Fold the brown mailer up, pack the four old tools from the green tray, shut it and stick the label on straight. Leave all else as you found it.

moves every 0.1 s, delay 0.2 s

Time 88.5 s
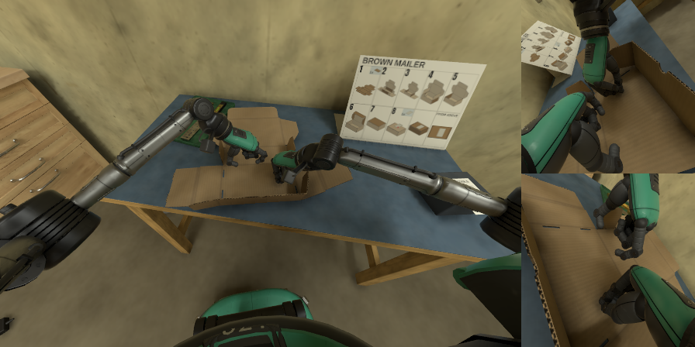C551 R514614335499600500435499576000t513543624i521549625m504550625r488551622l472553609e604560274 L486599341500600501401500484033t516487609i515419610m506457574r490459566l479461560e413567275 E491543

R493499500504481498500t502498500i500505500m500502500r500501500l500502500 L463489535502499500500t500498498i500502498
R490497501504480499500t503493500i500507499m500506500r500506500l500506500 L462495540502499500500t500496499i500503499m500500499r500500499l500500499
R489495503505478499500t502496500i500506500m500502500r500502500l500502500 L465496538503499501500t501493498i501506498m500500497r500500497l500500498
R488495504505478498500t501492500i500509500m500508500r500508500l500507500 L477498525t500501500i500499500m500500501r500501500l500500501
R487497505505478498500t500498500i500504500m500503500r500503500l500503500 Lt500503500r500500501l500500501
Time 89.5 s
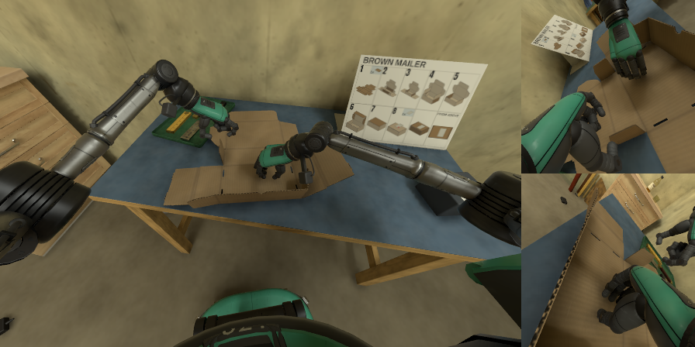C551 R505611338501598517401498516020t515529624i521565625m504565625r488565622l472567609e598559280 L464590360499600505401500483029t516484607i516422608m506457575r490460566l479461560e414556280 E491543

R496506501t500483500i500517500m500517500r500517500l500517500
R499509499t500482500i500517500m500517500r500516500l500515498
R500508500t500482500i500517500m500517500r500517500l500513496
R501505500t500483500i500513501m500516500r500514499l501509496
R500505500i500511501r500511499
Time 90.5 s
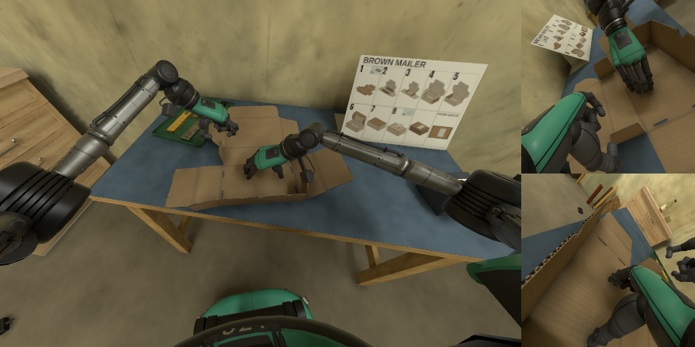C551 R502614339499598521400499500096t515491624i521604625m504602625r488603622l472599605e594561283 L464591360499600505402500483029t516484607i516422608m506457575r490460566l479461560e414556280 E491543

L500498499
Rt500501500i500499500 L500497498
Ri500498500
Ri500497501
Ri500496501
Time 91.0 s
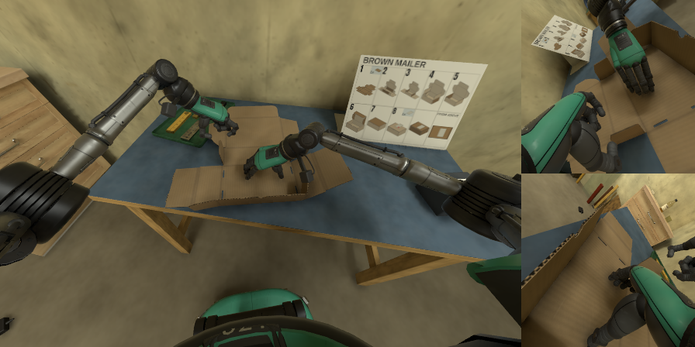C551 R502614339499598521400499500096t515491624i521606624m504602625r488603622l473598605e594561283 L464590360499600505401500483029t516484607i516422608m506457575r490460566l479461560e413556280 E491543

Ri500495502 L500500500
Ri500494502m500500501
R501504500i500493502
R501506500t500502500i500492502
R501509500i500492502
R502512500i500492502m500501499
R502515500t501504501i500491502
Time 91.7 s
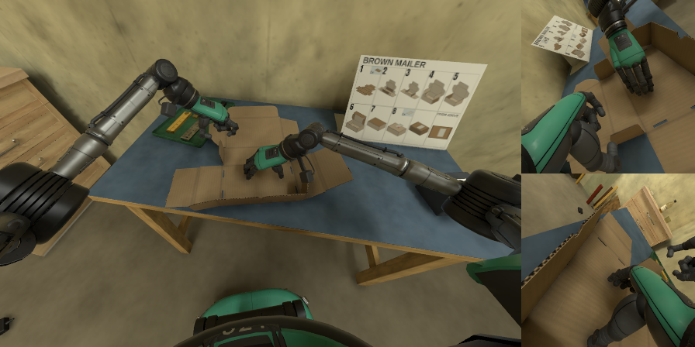C551 R502614339498598521400498500096t515490623i521602625m504602626r488603622l473598605e594561283 L464590360499600505402500483029t516484607i516422608m506457575r490460566l479461560e413557280 E491543

R502518500t502506501
R503519500i500491502
Ri501490502
hold
R502519501i501489503
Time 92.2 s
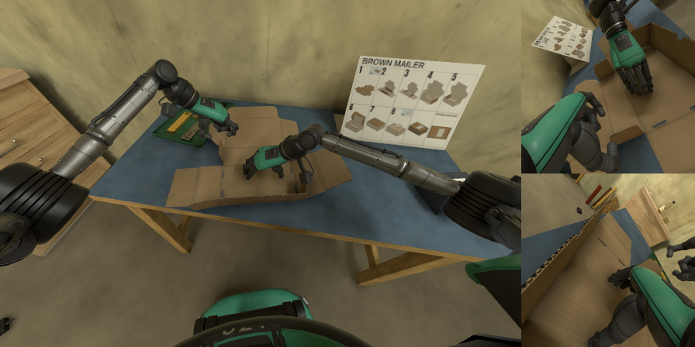C551 R502615340498598522400498500096t513489623i520602625m504603625r488603622l473598605e594562284 L464590360499600506402500483029t516484607i516422608m506457575r490460566l479461560e413557281 E491543

Rt504506502i501488503
Ri501487503 L500502503t500497499i500502500
R503521501 L498509508500502500500t501495499i501505500
Ri502489502 L497517512501503500500t501494499
Ri502490502 L497522513501503500500i501505500
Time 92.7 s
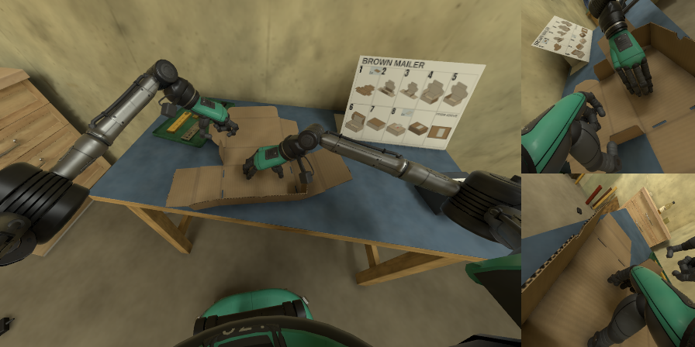C551 R501614340497598522400497500096t514488623i520600626m504603625r488603622l473598605e594562284 L464590360499600506401500483027t516482607i516423608m506457575r490460566l479461560e413557281 E491543

Rt505508502 L498522511i500505500
Ri502491502 L499522508i500505500
L500521506t500503500i500501499
Ri502491502 L500515505t500494498i501508497m500500498r500500499l500500499
Rt505507502 Lt500497500i500502500m500499500r499500500l501500500
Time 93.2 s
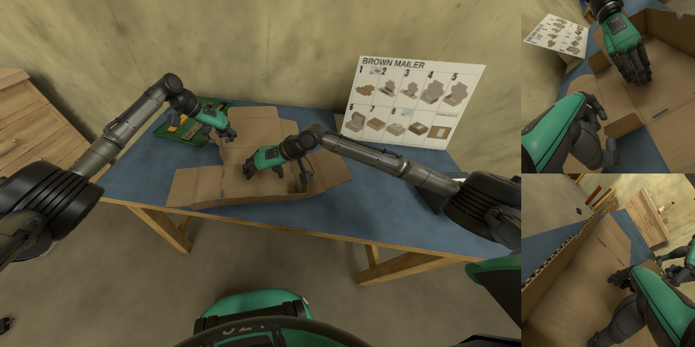C551 R502614340497598522400497500096t514488623i520600626m504603625r488603622l473599605e594562284 L463600364500600507401501486018t517477606i517431608m506457575r490460566l479461560e418557282 E491543

L500502503r500500501l501500500
Ri502491502 Lt500500501i500501501r500500501l500500501
Lt501493498i502509497m500500498r500500498l500500498
L500502503t501497500i501504500m500501500r499500500l499500500
Lt501497501i500503502r500500501l500500501
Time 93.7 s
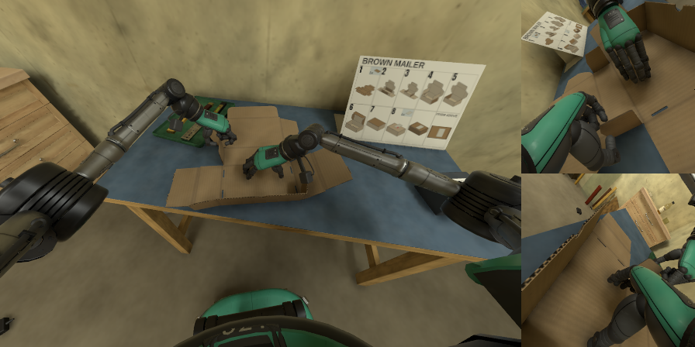C551 R502614340497598522400497500096t514488623i521600626m504603625r488603622l473599605e594562284 L463602365500600507401501486013t517474606i518435607m507456574r490460566l479461560e419558282 E491543

Rt505507502 Lt500498501i499502502m500500501r500500501l500500501
Lt500497501i500504501
Lt500496500i501505500
Ri502492502 Lt500496500i501505500
Rt506507502 Lt500496500i501505500
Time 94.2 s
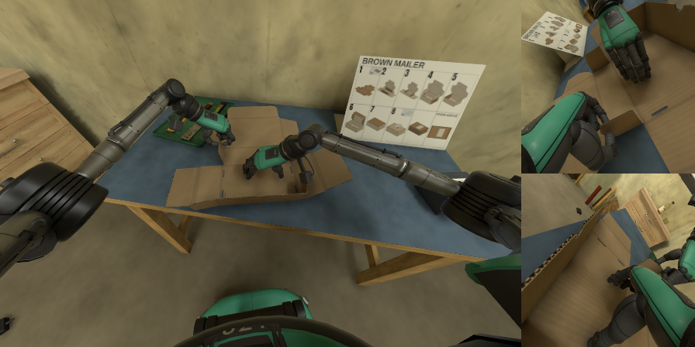C551 R502614340497598522400497500096t514488623i521600626m504603625r488603622l473599605e594562284 L463602365500600507401501486003t518468607i518442608m507457574r490460566l478461560e419558282 E491543

Lt500497500i500505500
Lt500497500
Lt500501499i500501499
Ri502493502 Lt501493495i502508494m500500498r500500498l501500498
Lt502485490i504515488m500500497r500500497
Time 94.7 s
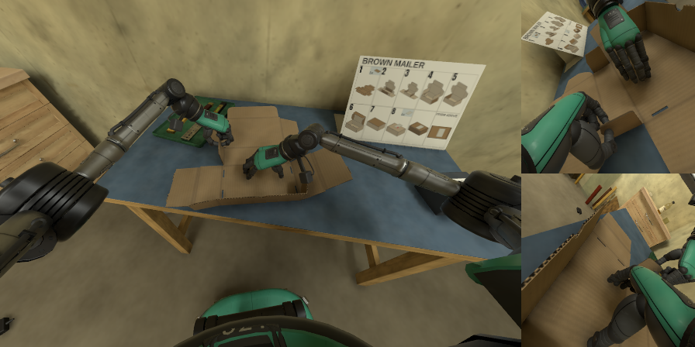C551 R502614340497598522400497500096t514488623i521601626m504603625r488603622l473599605e594562284 L463602365500600507401501486000t518464607i519448609m507456574r490460566l478461560e419558282 E491543

Lt502480487i504518486m500500497r500500497l501500497
Ri502494501 Lm500500497r500500497
Lt503480488i505519486m500500497r500500497l501500497
Ri502495501 Li504519485m500500497r500500497
R504522500 Lm500500497r500500497l500500498
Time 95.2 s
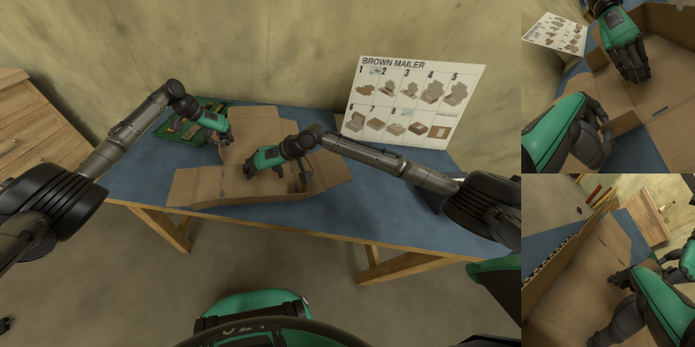C551 R502614340498598522400498500096t515488623i521600626m504603625r488603622l472600605e594562284 L464602365500600507401501486000t518462606i519449608m507456570r490460562l479461556e419558282 E491543

Ri502496501 Lm500500497r500499497l500500498
Ri502497501
Lm500500497r500499498l500499498
Ri502498501
hold
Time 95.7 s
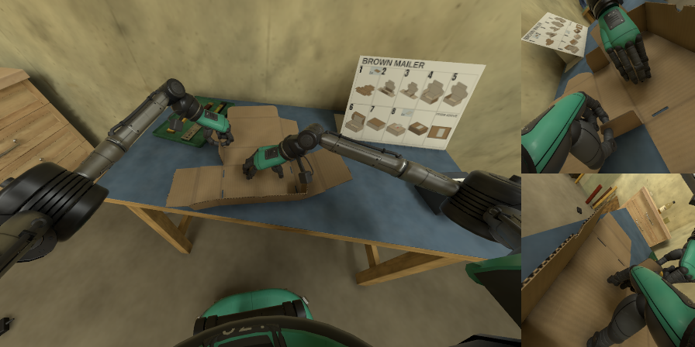C551 R501614340498597522400498500096t515488623i521600626m504603625r488603622l472600605e594562284 L464602365500600507401501486000t518462606i519448608m507456566r490459558l479461553e419558282 E491543

Ri502498500 Lm500499499r499499499l500499499
Rt505506501
L499500499502500501500e489502495
Ri502497501 L500496490507500501500r500498499l500499499e472510484
L502494481512498501500e461517473
Rt505505501 L505495476514495500500
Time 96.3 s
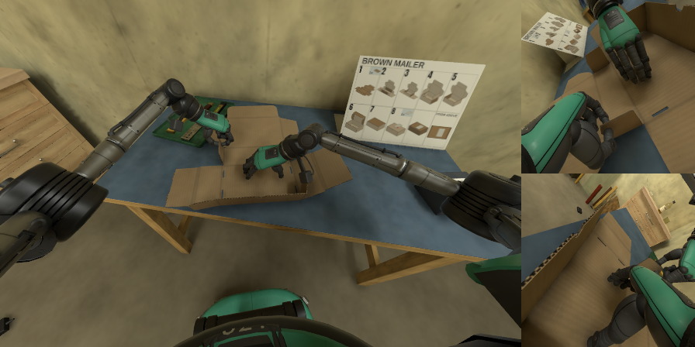C551 R502614340498598522400498500096t515490623i521603625m504603625r488603622l472600605e593562284 L463602365500600508401501486000t518462606i519448608m507455563r490458556l478459551e418559282 E491543

L507499475514493499500
Ri501495502 L508503476513491498500
Rt504505501 L509507477512491498500
L509511478512491497500
L508515478513493498500
